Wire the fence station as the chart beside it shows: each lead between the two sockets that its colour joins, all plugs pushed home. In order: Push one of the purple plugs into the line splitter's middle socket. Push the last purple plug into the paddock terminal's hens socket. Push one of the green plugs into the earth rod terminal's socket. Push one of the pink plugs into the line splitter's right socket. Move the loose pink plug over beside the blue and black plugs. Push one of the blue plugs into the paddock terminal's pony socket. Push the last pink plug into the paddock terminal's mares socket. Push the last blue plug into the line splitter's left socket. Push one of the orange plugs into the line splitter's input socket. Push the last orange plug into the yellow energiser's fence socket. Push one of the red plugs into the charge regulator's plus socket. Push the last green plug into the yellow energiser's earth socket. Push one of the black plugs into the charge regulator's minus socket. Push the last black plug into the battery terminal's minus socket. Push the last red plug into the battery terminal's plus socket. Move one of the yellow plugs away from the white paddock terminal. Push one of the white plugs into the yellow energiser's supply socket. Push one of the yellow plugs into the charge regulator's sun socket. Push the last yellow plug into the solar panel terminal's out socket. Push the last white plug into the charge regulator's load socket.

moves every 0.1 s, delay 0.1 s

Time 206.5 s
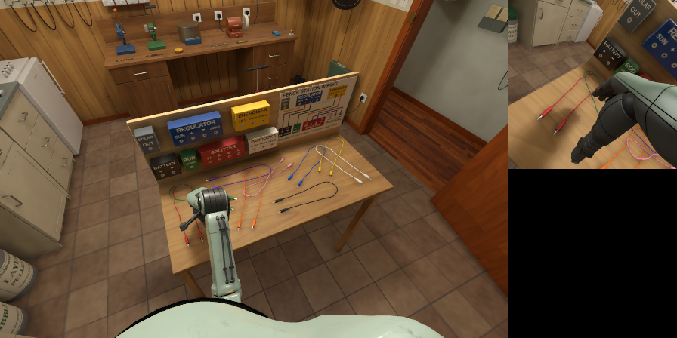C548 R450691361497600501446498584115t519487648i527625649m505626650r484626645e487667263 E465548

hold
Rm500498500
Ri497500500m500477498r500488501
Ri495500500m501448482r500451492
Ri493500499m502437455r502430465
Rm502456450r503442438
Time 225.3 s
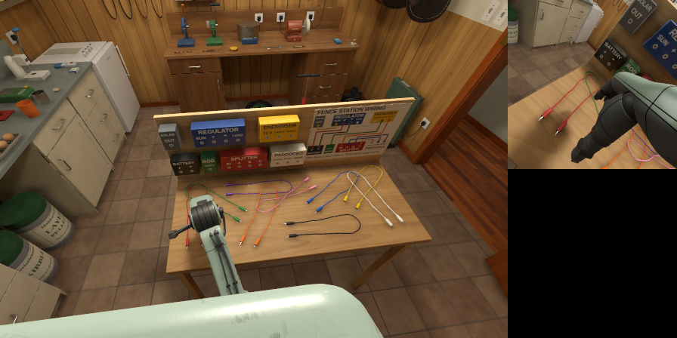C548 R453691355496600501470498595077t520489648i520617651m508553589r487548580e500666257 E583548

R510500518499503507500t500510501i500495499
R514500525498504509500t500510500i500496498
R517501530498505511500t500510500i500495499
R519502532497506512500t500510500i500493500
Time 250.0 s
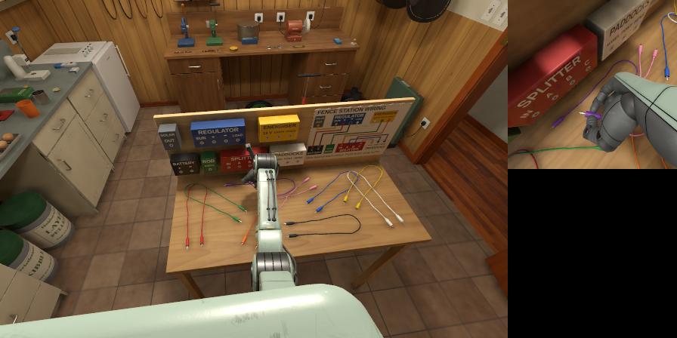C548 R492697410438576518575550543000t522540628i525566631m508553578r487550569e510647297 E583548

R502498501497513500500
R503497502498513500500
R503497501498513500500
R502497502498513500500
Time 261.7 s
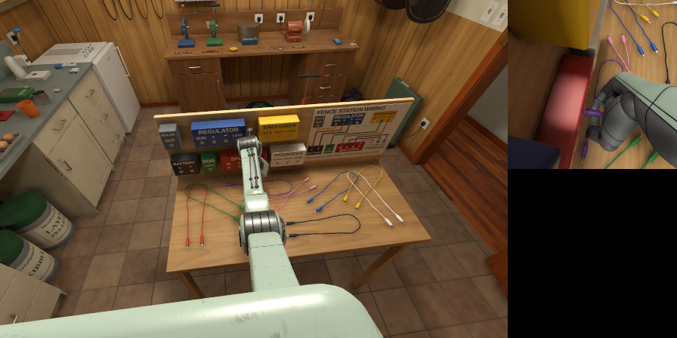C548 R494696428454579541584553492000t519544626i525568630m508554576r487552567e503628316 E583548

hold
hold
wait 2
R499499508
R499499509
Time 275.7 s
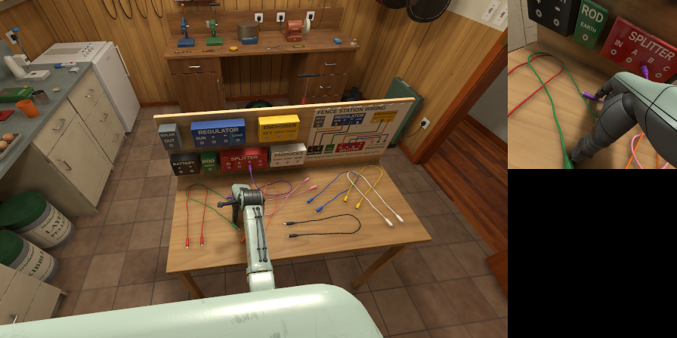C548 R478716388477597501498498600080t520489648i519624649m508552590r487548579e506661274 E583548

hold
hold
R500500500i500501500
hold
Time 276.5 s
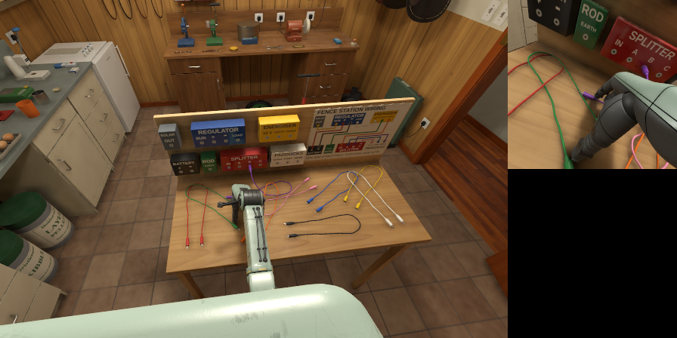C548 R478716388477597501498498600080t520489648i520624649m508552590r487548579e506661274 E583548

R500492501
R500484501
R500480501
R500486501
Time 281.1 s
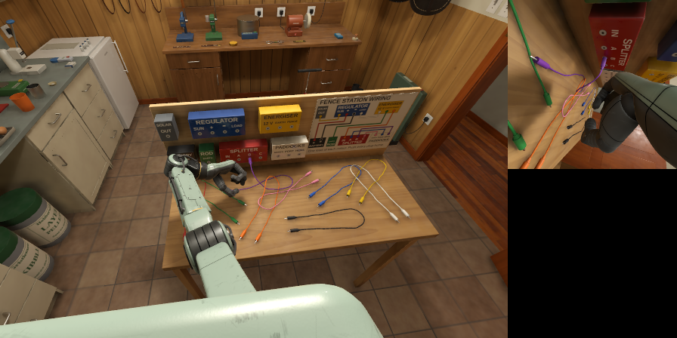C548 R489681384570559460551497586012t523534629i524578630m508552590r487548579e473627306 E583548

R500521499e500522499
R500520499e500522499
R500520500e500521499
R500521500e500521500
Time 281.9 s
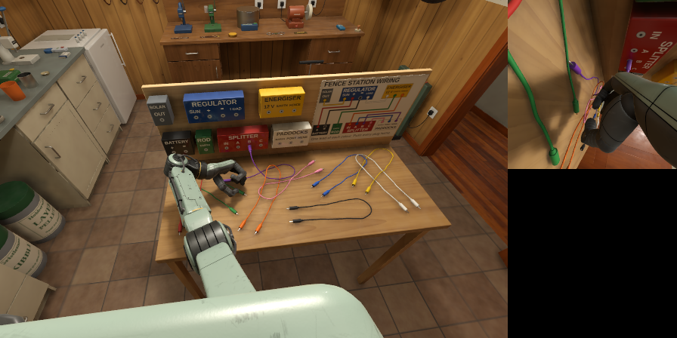C548 R489680384570559460551497586012t523534629i524578630m508552590r487548579e473627306 E583548

hold
hold
hold
hold
R500501501
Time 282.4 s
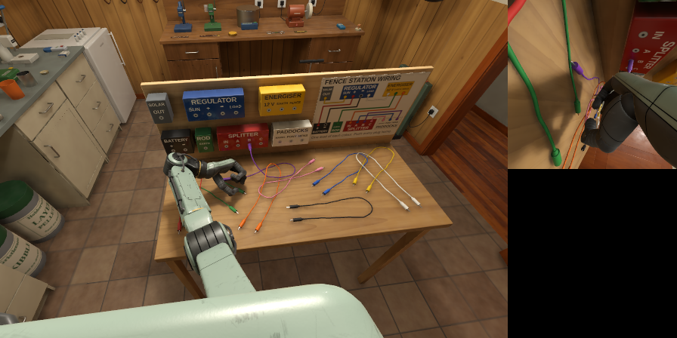C548 R489679384570559460551497586012t523534629i524578630m508552590r487548579e473629306 E583548

R500502501501501501500
R500504503501503502500
R500507504501504503500
R499509504502504503500
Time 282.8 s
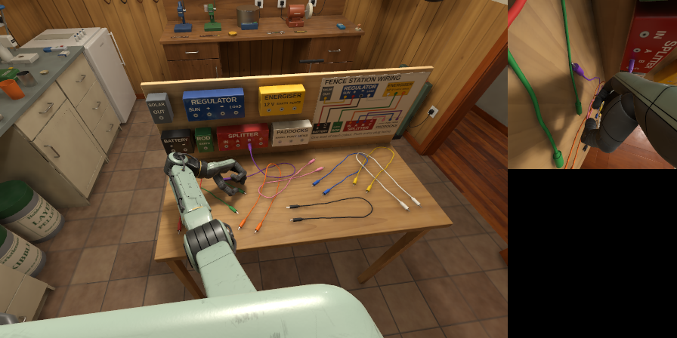C548 R489680385569560459553497585012t523534629i524578630m508552590r487548579e473627308 E583548

R500512503502504502500
R500512502
R500511501
R499510501
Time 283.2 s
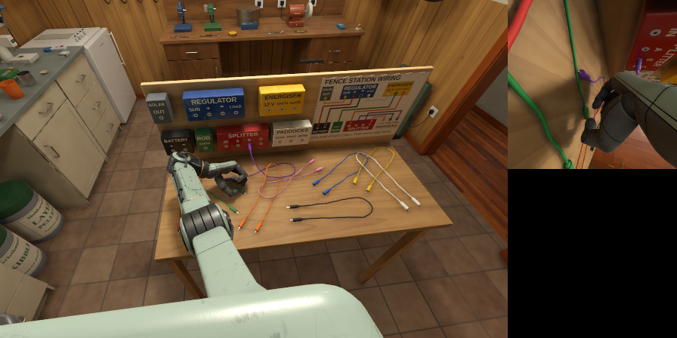C548 R489685386565562457557497582012t523534629i524578630m508552590r487548579e472618313 E583548

R499508501
R499505500
R500503499500500501500e501503499
R500503500
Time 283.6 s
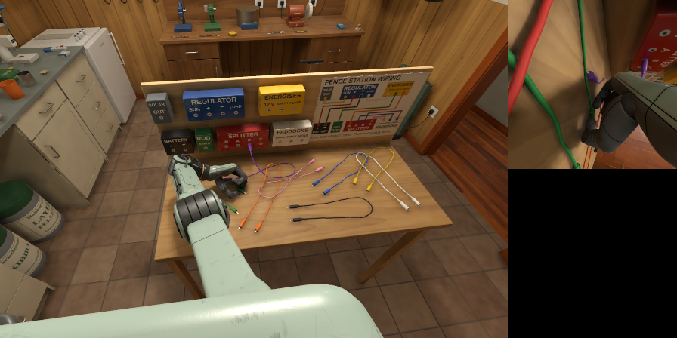C548 R489688386565563457557497582012t522534629i523578630m508552590r487548579e470611317 E583548

hold
Rt501500500
Ri500499501
Rt501502500
Rt501505500i501496501
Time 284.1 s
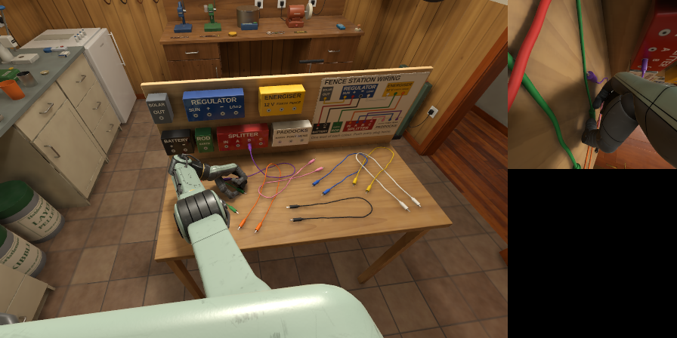C548 R488688387564564457557497582012t522534629i523578630m508552590r487548579e470611317 E583548

R500503499i501495500
hold
Ri501494499
hold
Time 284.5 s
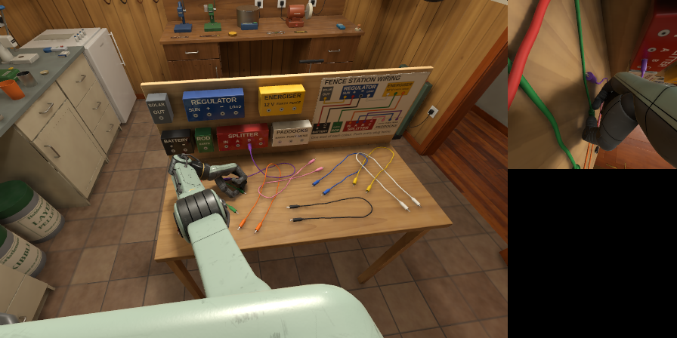C548 R488688387564564458557496582006t522539629i523576631m508552590r487548579e470611317 E583548

Rt500501500i501495500
Rt500502500i501495500e501507497
R500501499
R500498498t500503500i501494500
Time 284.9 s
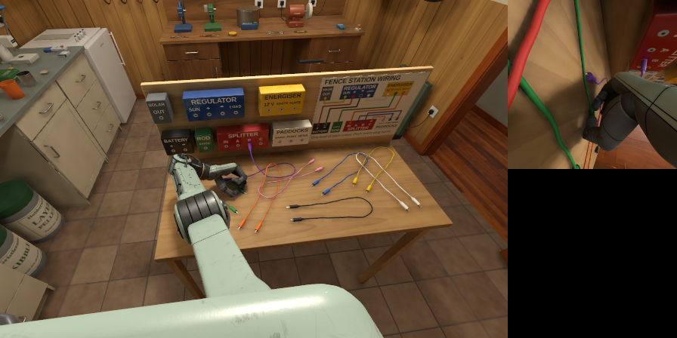C548 R488688387564564457557496582003t522540629i524572631m508552590r487548579e470611317 E583548

R500494498t500503500i501495500
R501491498t500499499i500499499
R501489499t500501498i500498498m500500498r500500499
R501490500t500503498i500497498m500499496r500500496
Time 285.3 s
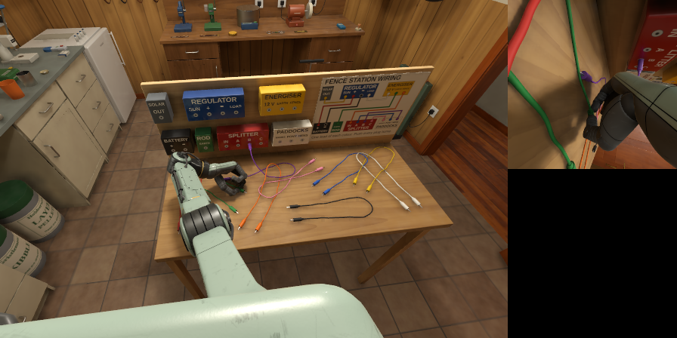C548 R488685386564564457557497582001t522541629i525569631m508552590r487548579e472619313 E583548

R500494500t500504499i500497499
Ri500498499m500500496r500500496
Rt500501501i500499501m500501503r500500504
Rt500503502i500497502
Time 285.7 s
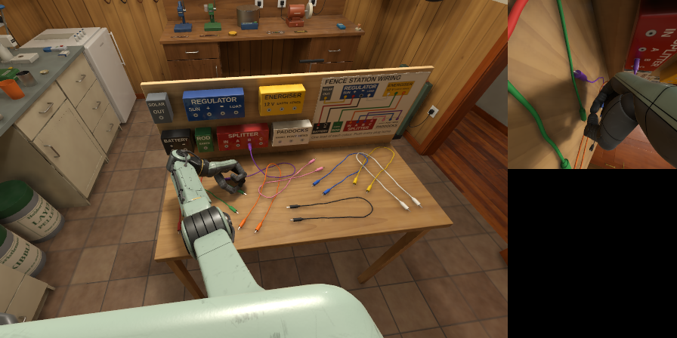C548 R489683386564563457557497582000t522545627i525565629m508552585r487548575e472621312 E583548

Rt500498501i499505501m500500503r500500504
Rt500494501i499509500m500500501
Rt500490501i499512500
Rt500491501i499509500
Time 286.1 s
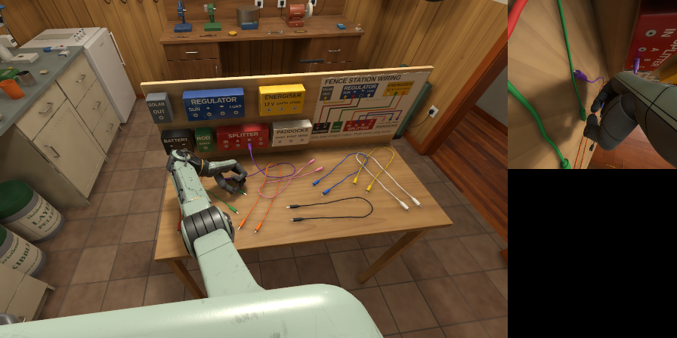C548 R489683386564563457557497582001t522541629i524571631m508552589r487548580e472621312 E583548

Rt500495500
Rt500498499
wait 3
R500501500
R500503499
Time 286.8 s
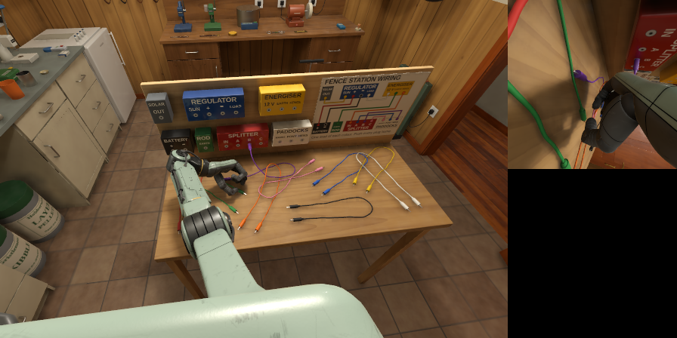C548 R489683386564563457557497582011t522535628i523578631m508552589r487548580e472621312 E583548

R500505499
R500508498
R500509498
R501509499
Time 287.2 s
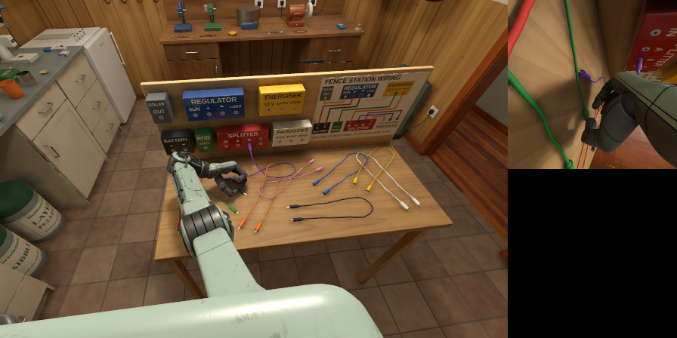C548 R489685386565563457557497582011t522535628i523578631m508552589r487548580e472620312 E583548

R500506500
R500504499
hold
hold
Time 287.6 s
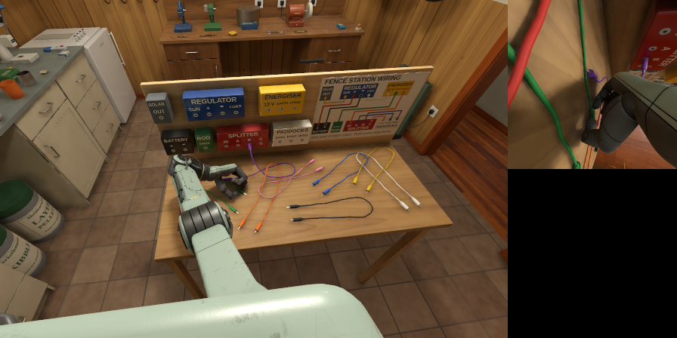C548 R489688385565563457557497582011t522535628i523578630m508552589r487548580e471618313 E583548

R500501499500500500500t500503500i500496500
Rt500505500i501495500
hold
Ri501495500
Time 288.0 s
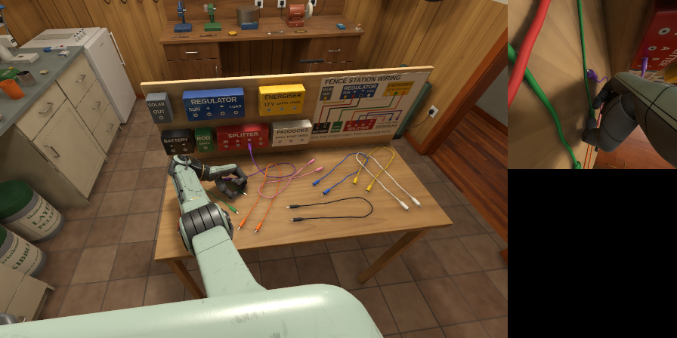C548 R489688385565563457557497582008t522537628i523576631m508552589r487548580e472619313 E583548

Ri500495500
Ri500495500
Rt500501500i501495500
R501502499t500503500i501495500
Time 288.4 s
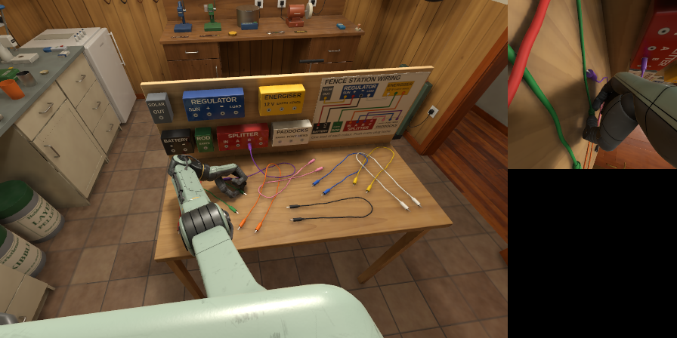C548 R489688386565563457557497582003t522540628i524572631m508552589r487548580e472619313 E583548

Rt500504501i501495500
Rt500499500i500499499
Rt500501499i500497498m500500499r500500499
Rt501503497i501495497m500500496r500500496
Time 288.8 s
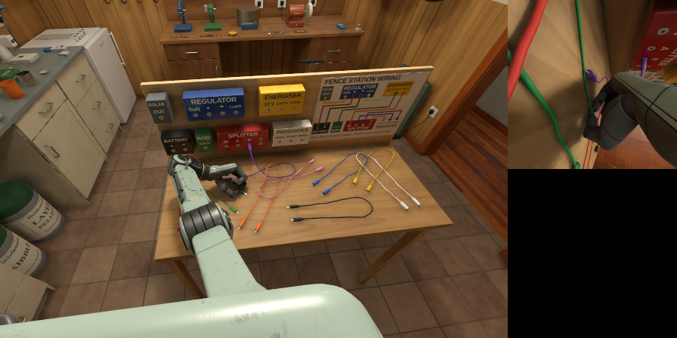C548 R489687386565563458557497582000t522542629i524569631m508552589r487548580e472619313 E583548

R500502499t501505498
Ri501495498m500500496r500500496
Rm500500496r500500497
Rm500500496r500500497
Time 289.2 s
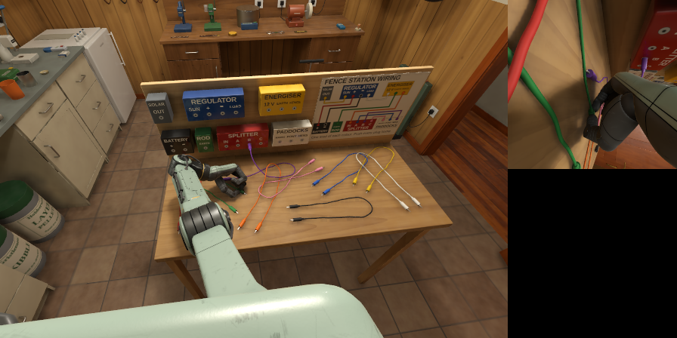C548 R489688386565563457557497582000t522542628i525569630m508552585r487548576e472619313 E583548

R500501499m500500496r500501497
R500498499m500500496r500501497
R500495499
R500492499t500503499i500496499m500501497r500501497
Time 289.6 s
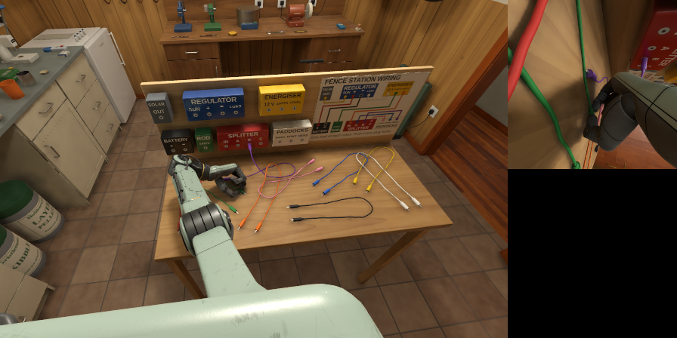C548 R489687385564563457557497582000t522542628i525568630m508552580r487549572e472620312 E583548

R500490500t500502499i500498499m500501499
R500489499m500500501r500501500
R501491499m500500503r500500502
R501495500m500500503r500500503
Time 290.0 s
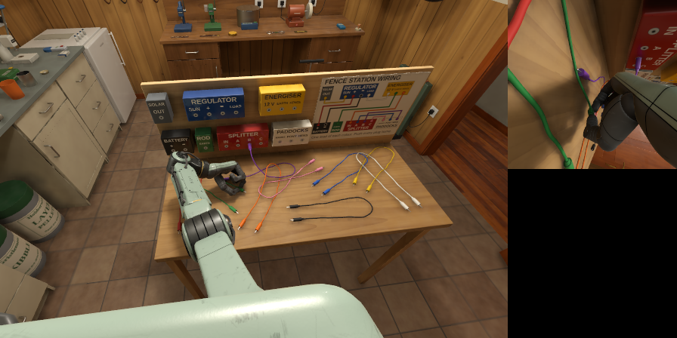C548 R489683385564563457557497582000t522542628i524568631m508553578r487550569e473623311 E583548

hold
hold
R499500498500499500500
R498499495500497500500
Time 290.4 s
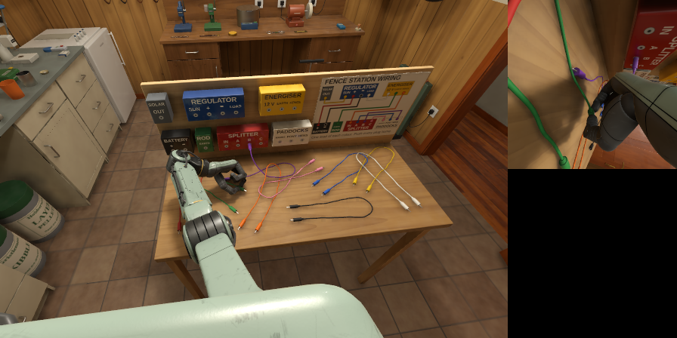C548 R489682385564563457557497582000t522542628i524568631m508553581r487550572e473623310 E583548

R498498492501495501500
R498497489501492501500
R496497487501490501500m500500501
R494496486500488501500t501503499i501497499
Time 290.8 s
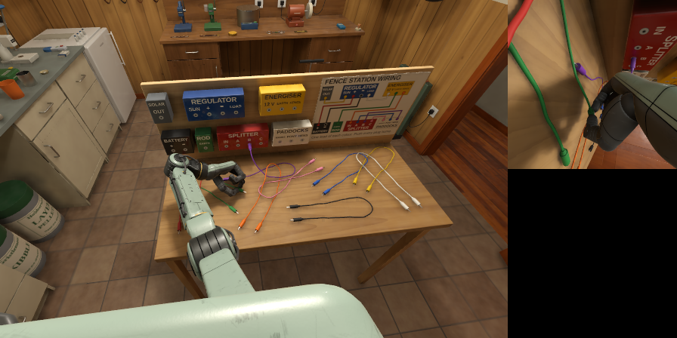C548 R488681383567565463551497586000t522542628i524568631m508553581r487550572e475634302 E583548

R493495487500487501500i501496499m500500499r500500499
R493495489500487501500t501504498m500500497r500500498
R491494492501486501500t500505498i500495498r500501497
R490494494501486501500m500501497r500501497
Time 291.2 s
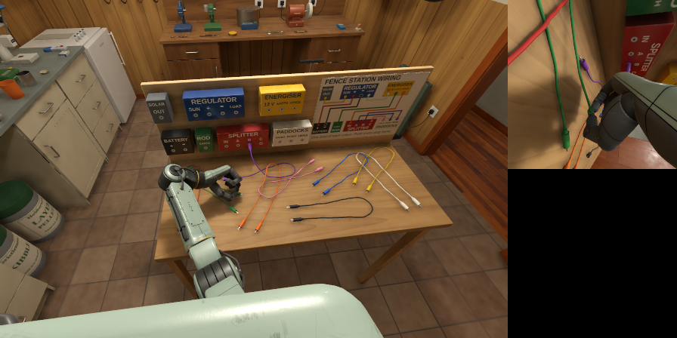C548 R485679378571567477533497594000t523542628i525568631m508553580r487550571e478646290 E583548

R489494497500487501500t501506498m500501497
R488494499500486501500
R488493501501486501500
R488493503500486501500
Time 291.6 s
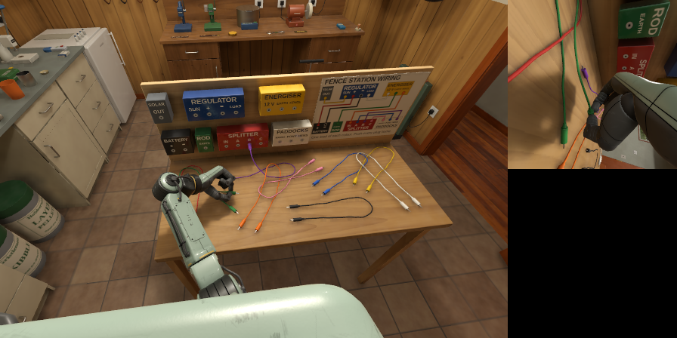C548 R481676377573568494512497599000t522542629i524568631m508554576r487551568e481652282 E583548

R487493505500486500500
R486494507500486500500
R485493509501486501500
R485493509501486501500
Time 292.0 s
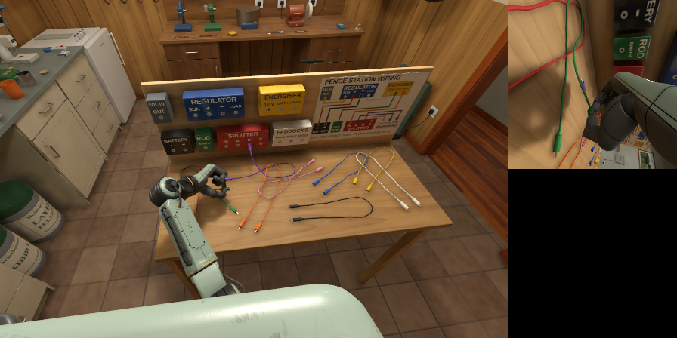C548 R475673381572568510490496599000t522542629i524568631m508554576r487551568e482655278 E583548

R485493511500486500500
R485492513500486500500
R484492514500486500500
R484492515500486500500
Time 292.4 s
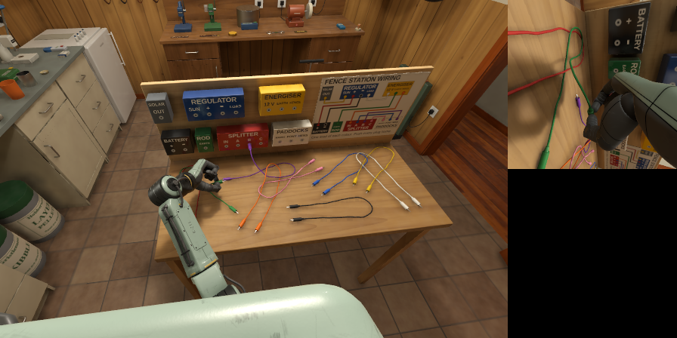C548 R468670387568569525469496595000t522542629i524568631m508554576r487551568e482655278 E583548

R484492516501486500500
R484492517501486500500
R484492518500486500500
R483492519500486500500
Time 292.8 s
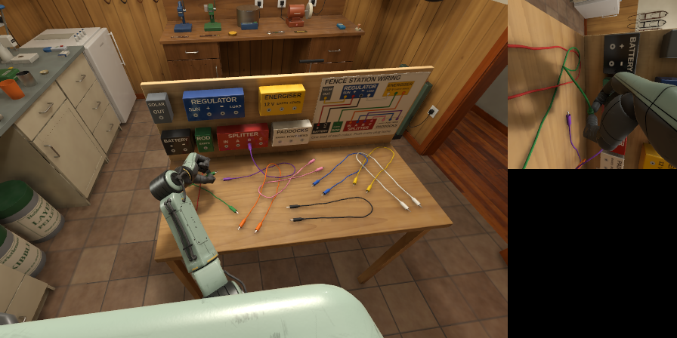C548 R461667395562568539450496586000t522542629i524568631m508554576r487551568e482654280 E583548

R484493519500486500500
R485493518500488500500
R488494515500490500500
R491495512500492500500
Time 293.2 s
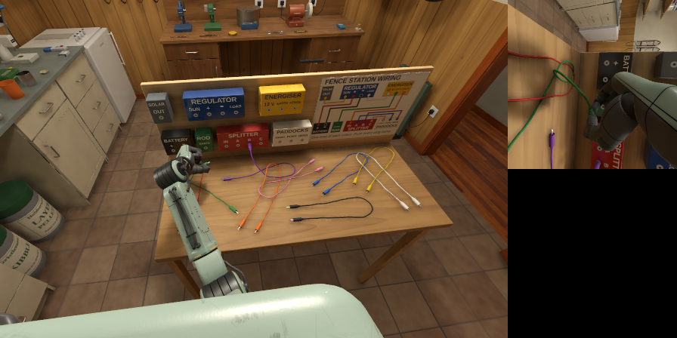C548 R454663404554567550434497575000t522542629i524568631m508554576r487551568e481650285 E583548

R494497508500494501500
R496498505501496501500
Rt500505498r500501499
R500499500t500503498i501497498m500500501r499500500
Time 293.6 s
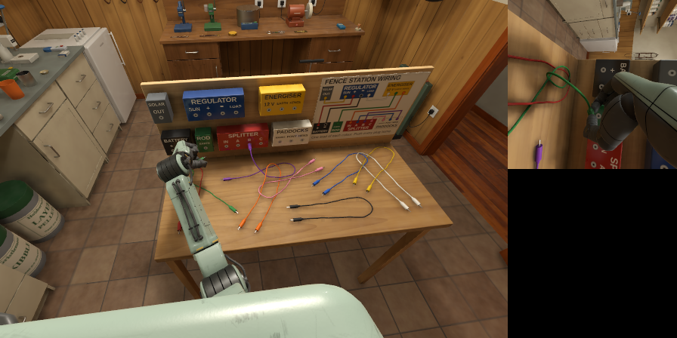C548 R450662408549567555427497568000t522542629i524568631m508554576r487551568e481649288 E583548

Ri500497499m500499503r500499502
Rm500499504r500498503
Rr500499503
R500500500500499500500m500500503r500499503
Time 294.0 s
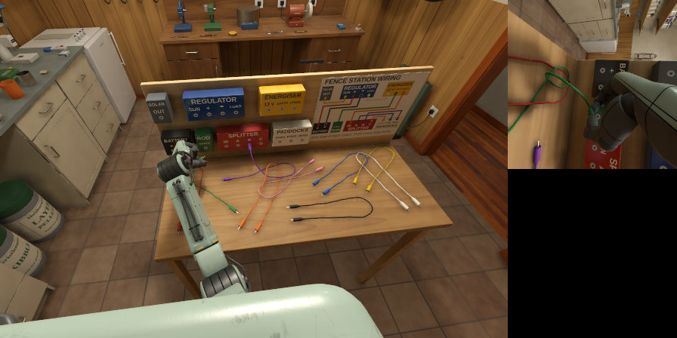C548 R450662408549567556427497568000t522542628i524568631m508553579r486550570e482649288 E583548

R501500500500498500500
R502500499499495499500
R502499499499492498500
R503499499499490498500
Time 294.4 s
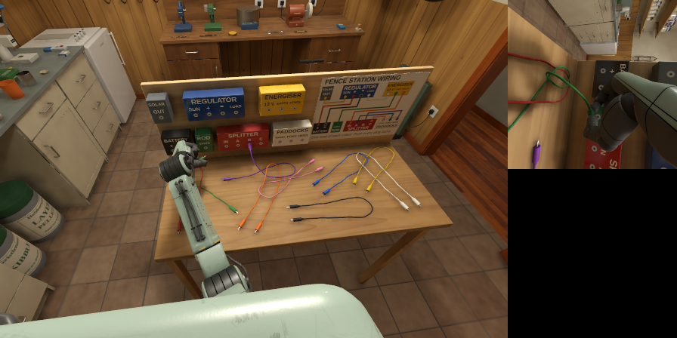C548 R451662408547567557424498565000t522542628i524568631m508553581r486549572e483649287 E583548

R503500499499488498500i501497498
R504500500499487498500t501504498i501496498m500500499r500501499
R504500500499486497500m500500497r500501498
R504499500499486497500t501505498i501495498r500501497
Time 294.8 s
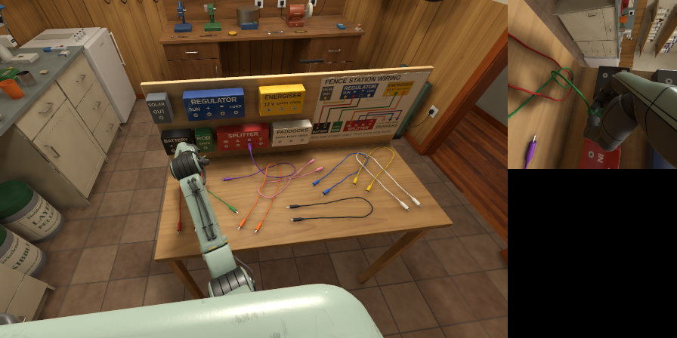C548 R452662409538567564414501550000t522542628i525568631m508553581r486550572e486651287 E583548

R504500500499486498500t501506498m500500497r500501497
R505500500499487498500m500501497
R505500500499487497500r500501498
R504500501499486497500
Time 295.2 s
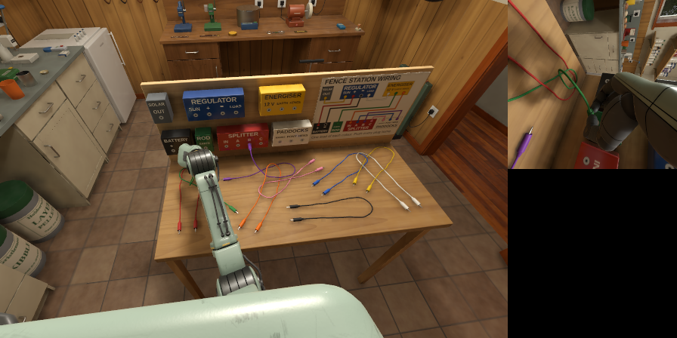C548 R453661409527566570405506531000t522542629i525568631m508553577r486551569e491651288 E583548

R504500502498486497500
R504499502498486498500
R504499502499487498500
R504500502499488498500
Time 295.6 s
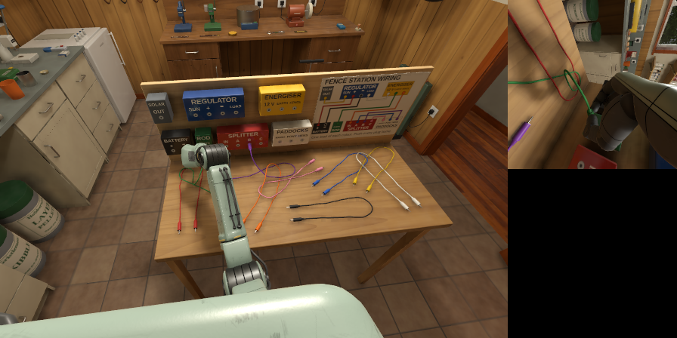C548 R454661410514566574401511510000t522542629i525568632m508554576r486552567e494649292 E583548

R503500503499489498500
R502499507499491498500
R501499510499494499500t501504497
R500499511499497499500t500503498i500497498r500500501
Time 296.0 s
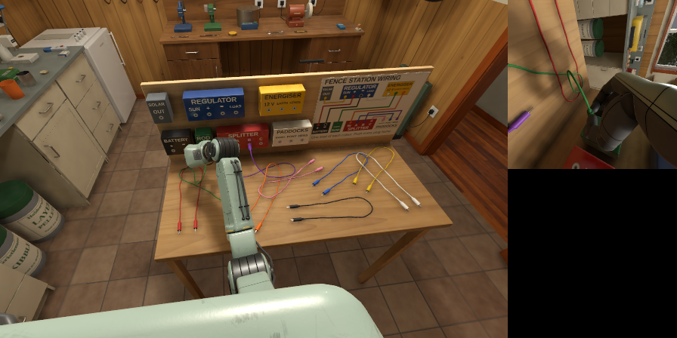C548 R455661412504566575401514493000t522542629i525568632m508554576r486552567e496647296 E583548

R500500510t500502499m500499502r500499502
R499500508m500499504r500498503
R499500505t501503499m500499504r500499503
Rm500500503r500499503
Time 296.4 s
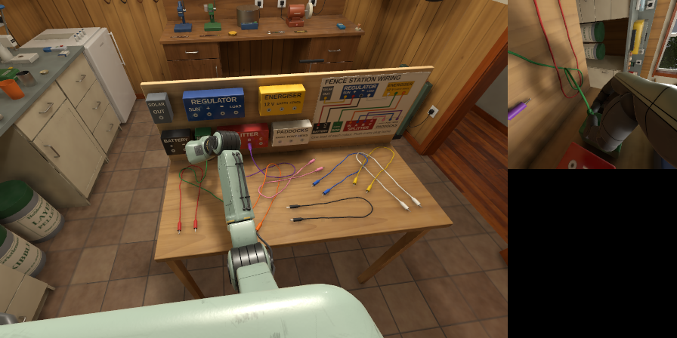C548 R455661417503567574402515490000t522542629i524568631m508553578r486551569e496643300 E583548

Rt500502499i500498499
R500500500t500502500i500498500
Rt499501501i500499501m499499509r500499508
Rt499503501i500498501
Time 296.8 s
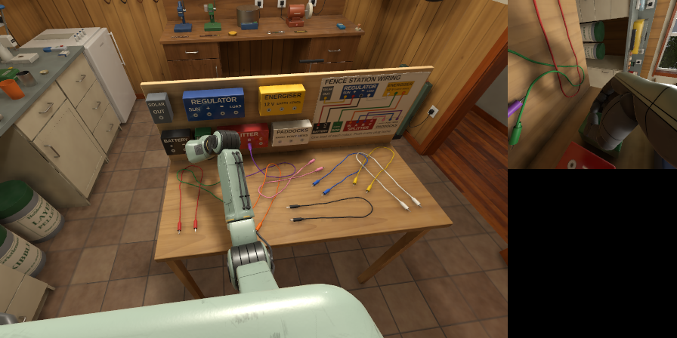C548 R455661417503567574402515490000t523545627i525565630m508553581r486550572e496643301 E583548

Rt500504501
Rt500504500m500501502
Rt500500499
R500499497t500497499i500501499
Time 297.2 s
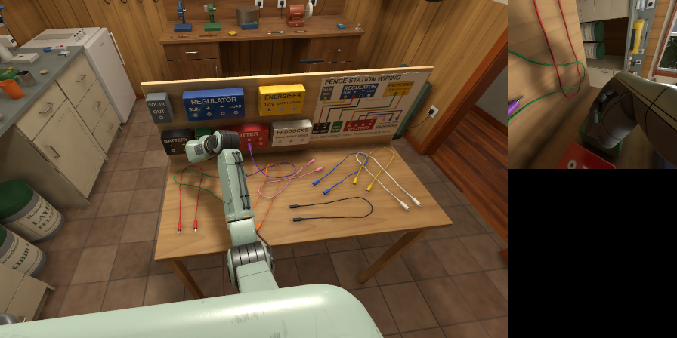C548 R455661417503567574402515490000t522548629i525564631m508552589r486549580e496643301 E583548

R501499494t500491501i499508499
R501499489t500488502i498513500
R502498483t500490501i498512500
R503497476
